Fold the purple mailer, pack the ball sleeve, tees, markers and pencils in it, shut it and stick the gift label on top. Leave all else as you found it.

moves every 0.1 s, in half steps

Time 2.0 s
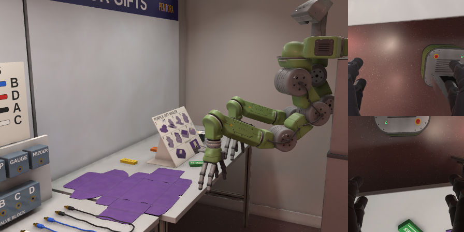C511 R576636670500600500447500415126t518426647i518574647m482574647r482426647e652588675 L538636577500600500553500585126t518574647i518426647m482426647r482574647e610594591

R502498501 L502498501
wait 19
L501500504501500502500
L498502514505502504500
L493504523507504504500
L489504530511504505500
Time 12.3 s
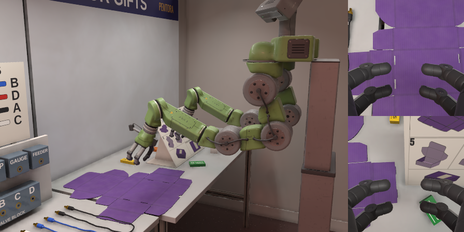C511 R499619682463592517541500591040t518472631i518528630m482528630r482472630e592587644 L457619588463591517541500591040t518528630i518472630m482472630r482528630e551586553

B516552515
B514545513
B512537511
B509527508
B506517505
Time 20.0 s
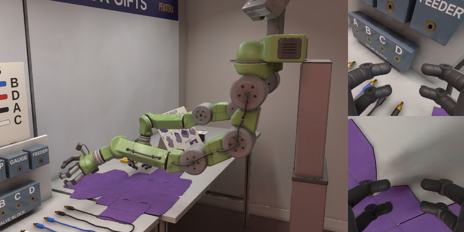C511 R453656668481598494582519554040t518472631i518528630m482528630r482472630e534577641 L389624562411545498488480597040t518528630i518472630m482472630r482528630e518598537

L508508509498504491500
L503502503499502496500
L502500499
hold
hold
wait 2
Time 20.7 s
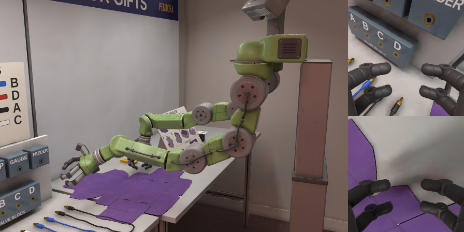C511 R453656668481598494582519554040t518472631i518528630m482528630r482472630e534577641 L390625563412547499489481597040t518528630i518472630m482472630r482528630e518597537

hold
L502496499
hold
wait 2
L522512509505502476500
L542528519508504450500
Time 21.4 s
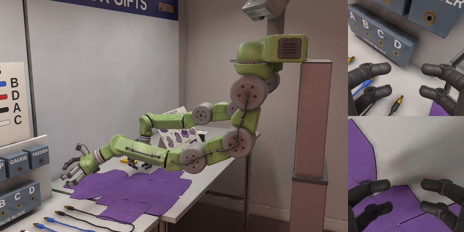C511 R453656668481598494582519554040t518472631i518528630m482528630r482472630e534578641 L391626563415553500488480597040t518528630i518472630m482472630r482528630e518596537

L557538527512506433500
L565546534512508424500
L572550538512508418500
L574554539512508418500
L567558534512508431500
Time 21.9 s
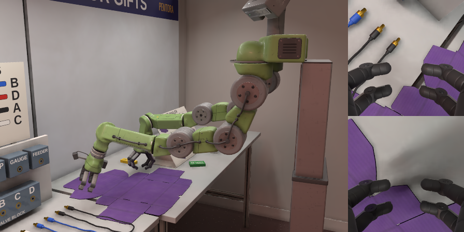C511 R453656668481598494582519554040t518472631i518528630m482528630r482472630e534577641 L409640573465593512480480596040t518528630i518472630m482472630r482528630e505582540

L553564526510506447500
L533564514505502468500
L515554505502500486500
L509532498
hold
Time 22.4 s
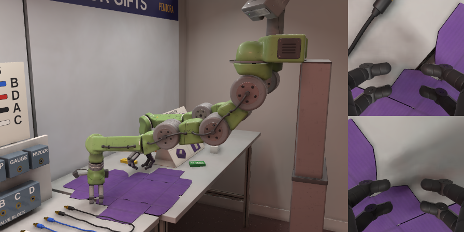C511 R453656668481598494582519554040t518472631i518528630m482528630r482472630e535578640 L417655577491598517477481596040t518528630i518472630m482472630r482528630e495577543

hold
L502498499
hold
hold
R505510497 L502508501
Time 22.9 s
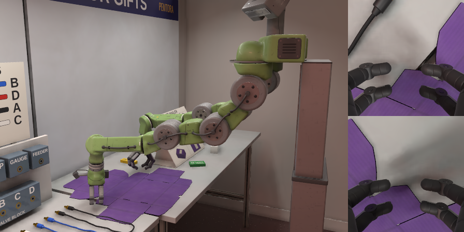C511 R453656668481598494582519554040t518472631i518528630m482528630r482472630e534578641 L417656577491598517477481596040t518528630i518472630m482472630r482528630e495577543

R505520497498500499500 L504518501499502502500
R505522497 L506520502
R503516497 L504518501
R502510494 L505510504
R500502492 L505500504
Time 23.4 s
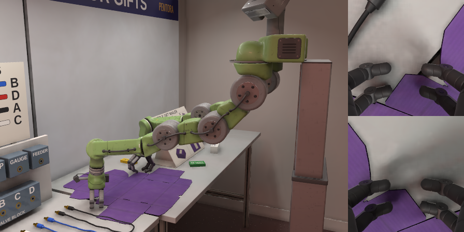C511 R453660667482598493582519554040t518472631i518528630m482528630r482472630e533578641 L417660578490598517478481596040t518528630i518472630m482472630r482528630e494578543

R501500490 L507500506
R501500490 L507500506
Rm500500501 L507500504
Lm500501501
R504494495 L506494502
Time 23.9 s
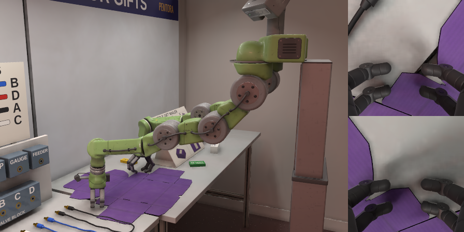C511 R452660666482598494582519554040t518472631i518528630m482529630r482472630e533578640 L417660579490598517479481596040t518528630i518472630m482470630r482528630e494578544

R504486495m500498501 L506486502
R501478496499502502500 L506478502m500503500
R502472494 L505470504
R500468492m500495499 L507468506m500505499
R501466490 L508466509
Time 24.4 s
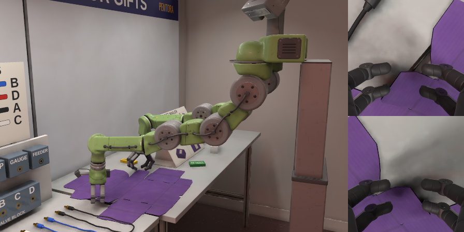C511 R452656665481598493582519554040t518472631i518528630m482531632r482472630e534578639 L418656580490598517478481596040t518528630i518472630m482469632r482528630e496578544

R498468487m500494498 L509470511m500506498
R496472484m500494498 L509472513m500507498
R496476484m500493498 L511476514
R498482487m500493498 L508484509m500507498
R508498509m500493498 L497498489m500507498
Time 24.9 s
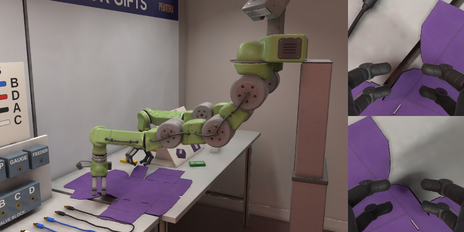C511 R451649662481598494582519554040t518472631i518528630m482529631r482472630e535577638 L419648582490598517479481596040t518528630i518472630m482471631r482528630e498576545

R516514532 L491510474
R516534532m500499500 L505510506m500501500
R509544517m500503501 L526506554m500497501
R507532506m500504501 L541506585m500496501
R504512501 L545512595
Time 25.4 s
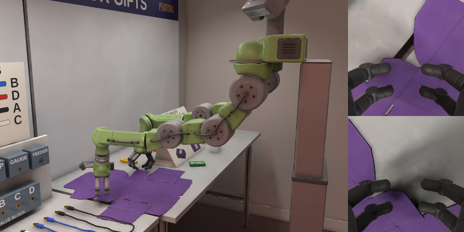C511 R453657668482598493582519553040t518472631i518528630m482526630r482472630e534578641 L422651590491598517478481596040t518528630i518472630m482474630r482528630e499578548

R503512497 L545518595
R502520492 L541524587502500501500
R500516487 L529530559
R495504482 L516530530
R495498475 L508520509
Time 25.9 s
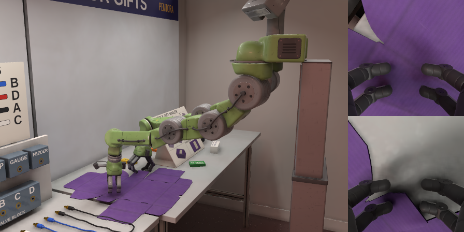C511 R453660667481598493582520553040t518472631i518528630m482528630r482472630e534579640 L430658608491598517478481596040t518528630i518472630m482473630r482528630e500577559

R493494473
R496480478
R496462484
R494450479 Lm500499501
R490446470
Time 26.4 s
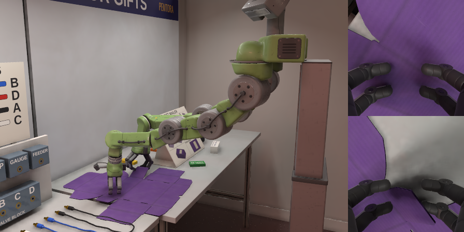C511 R451654661481598493582520553040t518472631i518528630m482529631r482472630e534579637 L430659609490598518478481596040t518528630i518472630m482473630r482528630e500577559

R485452458 Lm500498501
R481460451501504498500
R479474450501522498500
R479484452500542500500m500498500
R482500455500554500500
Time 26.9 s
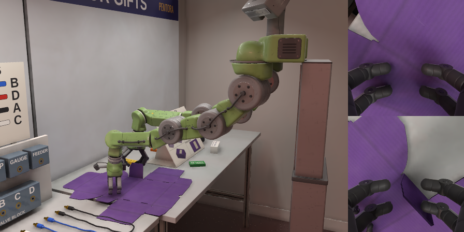C511 R445645649481598497590519540040t518472631i518528630m482529631r482472630e532577631 L430659609490598517478481596040t518528630i518472630m482472630r482528630e500577559

R484512456500558500500 Lm500498501
R487524461500560500500m500498499
R492536464500558500500
R494546471500548500500
R496548478500534500500 L503494497
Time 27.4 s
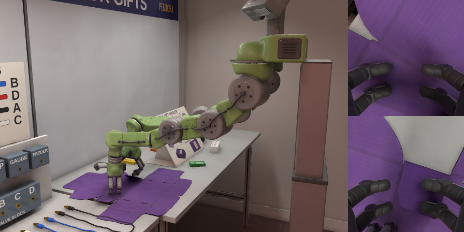C511 R442653640482598506598518491040t518472631i518528630m482527630r482472630e529579624 L430659609490598518478481596040t518528630i518472630m482472630r482528630e500577559

R500532487499518502500 L498474485
L493456475m500499501
Rm500500501 L496462480m500501500
Rm500501501
hold
